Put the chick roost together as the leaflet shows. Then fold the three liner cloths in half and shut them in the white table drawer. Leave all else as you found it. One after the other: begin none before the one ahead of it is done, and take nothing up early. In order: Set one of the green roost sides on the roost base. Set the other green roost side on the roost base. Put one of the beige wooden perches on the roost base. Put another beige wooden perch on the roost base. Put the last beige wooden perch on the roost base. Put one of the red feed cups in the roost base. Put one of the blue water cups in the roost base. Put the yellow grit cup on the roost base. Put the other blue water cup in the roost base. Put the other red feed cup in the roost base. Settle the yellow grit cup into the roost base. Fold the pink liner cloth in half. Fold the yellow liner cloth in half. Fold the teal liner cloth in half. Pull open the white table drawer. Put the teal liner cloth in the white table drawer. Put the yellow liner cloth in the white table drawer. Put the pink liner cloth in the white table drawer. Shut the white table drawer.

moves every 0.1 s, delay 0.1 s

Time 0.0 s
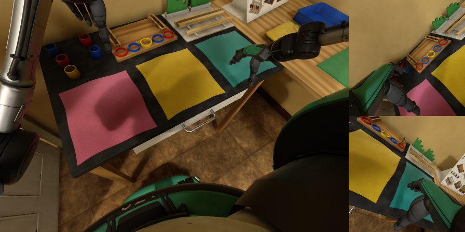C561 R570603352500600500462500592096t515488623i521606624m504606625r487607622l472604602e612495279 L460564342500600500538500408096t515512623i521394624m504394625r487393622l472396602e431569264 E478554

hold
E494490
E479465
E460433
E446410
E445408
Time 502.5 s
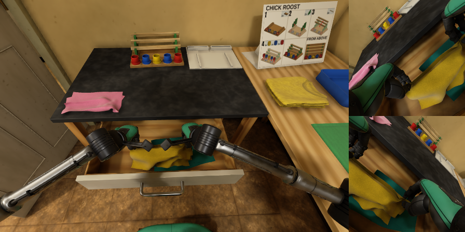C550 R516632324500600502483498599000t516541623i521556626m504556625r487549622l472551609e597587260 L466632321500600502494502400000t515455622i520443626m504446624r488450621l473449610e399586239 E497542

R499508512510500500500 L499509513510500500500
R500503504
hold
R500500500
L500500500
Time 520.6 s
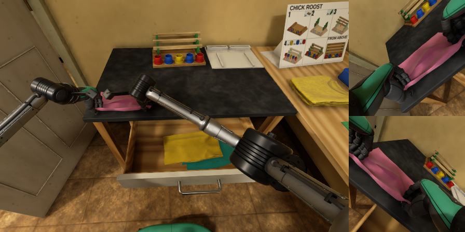C550 R472617358499600504482496598006t515537624i521558625m504558625r487554622l472556609e549578286 L424617356500600504494504400018t515470625i521436626m504438625r487438622l473436609e394576249 E497542

R500501500501500500500t500504499i500496499m500498499 L500502501501500500500t500494500i500505500m500504501r500505500l500504500
R500501500502500500500t501513495i500492497m501496498 L500501502502500501500i500506500m500505500l500505500
R500501500502500500500t503523490i499487495m501493497 L499501503502500501500t500493500i500507500m500505500r500505500l500505500
Rt503524489i499485494 L500502501501500500500t500494500i500507500m500506500r500505500l500505500
R500501499 L499501500t500494500i500507500m500505500r500505500l500505500
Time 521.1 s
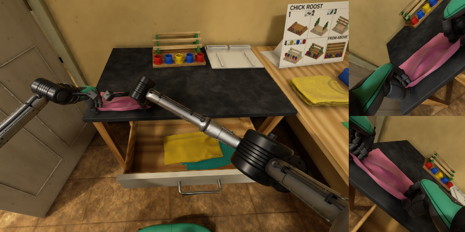C550 R472617358499600507482493598000t515542622i521557625m505556624r487553622l472555609e549579285 L424617356499600506494506400006t515464625i521442626m504443625r487443622l473441609e394576249 E497542

Rm500493497r500499500 Lt500493499i500508499m500506499r500505500l500505500
Ri499485494l500499500 Lt500491499i500509498m500506499r500505500l500505500
Ri499484494m500492497r500498500 Lt500491499m500506500r500505500l500505500
Rl500499500 Lt501494498i500505499m500501500r500504500l500505500
R500502500t503522490l500499500 Lt502481493i499512496m500505498
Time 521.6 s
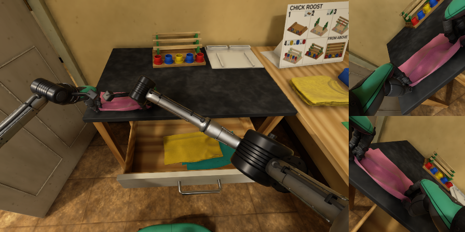C550 R472617358499600507482493598000t515542622i521557625m504556625r487551622l472554609e549579285 L424617356500600506494506400000t515462626i522448626m504449626r487451622l472449609e394576249 E497542

Rl500499500 Lt503470487i498517493m501508495
Rt503523489 L500502500t504463483i497519491m501509495
Ri498484494m501492497l500499500
hold
R500501500i499483493r500499500
R501498501m500491496 L500498501t504466484
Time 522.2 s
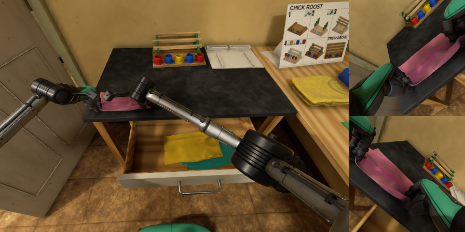C550 R472617358499600507482493598000t515543622i520557625m505555625r487551622l472552609e550579285 L424617356500600506494506400000t515460626i522449626m504450626r487453622l473451609e394576249 E497542

R501494503 L500494503
R500487505 L499487505
R499482506t503524489l500499500 L499482505
R499480507 L500479505
R500480507 L501481505
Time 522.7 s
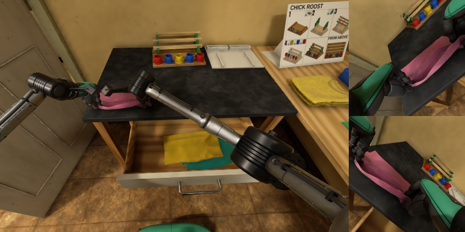C550 R472613359499600506482494598000t516542623i521556625m504555625r487550622l472552609e549577286 L424613358500600506494506400000t515460625i522448626m504450625r487453622l473451609e395575250 E497542

R500487505t503524488i498483493r500499500 L501487504
hold
Ri499482493
R500499500
hold
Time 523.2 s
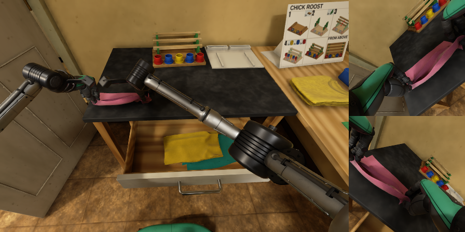C550 R472608361499600506482494598000t515543623i520557626m504555625r487549622l472551609e548575288 L424607359500600506494506400000t515460625i522448626m504450625r487453622l473451609e395574252 E497542

Rt503525488m500491496
hold
R501499499l500499500
Rm501491496r500499500
hold
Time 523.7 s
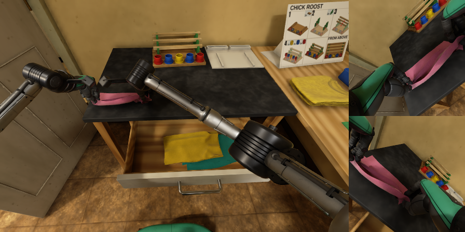C550 R472608361499600506482494598000t516542623i522556626m503554625r487549622l472551609e548575288 L424608359500600506494506400000t515460625i522448626m504450625r487453622l473451609e395574252 E497542

R500500500
Rm501491496
hold
Ri498482493
hold
Rt503526487
Rm500490495l501499500
hold
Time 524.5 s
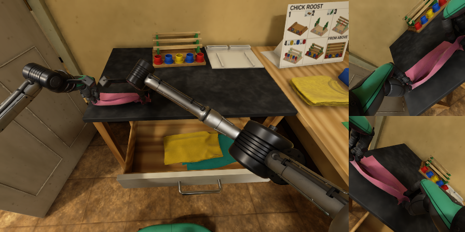C550 R472608361499600506482494598000t516541623i524554626m504554626r487548622l472550609e548575288 L424608359500600506494506400000t515460625i522448626m504450625r487453622l473451609e395574253 E497542

hold
Rt502527487r500499500
hold
Rm502492496
hold
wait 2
